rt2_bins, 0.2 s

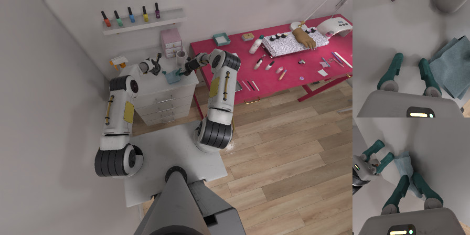R 583 -191 29, 21 69 -69, 0 -71 -71, 5. L 656 -85 19, 40 -43 -81, -80 -59 -9, 34. Camera -2 -16 726, 35 -9 -93, -26 -96 0

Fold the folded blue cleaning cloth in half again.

0 128 129 131 128 128 128 207 128 128 128 128 128 128 135
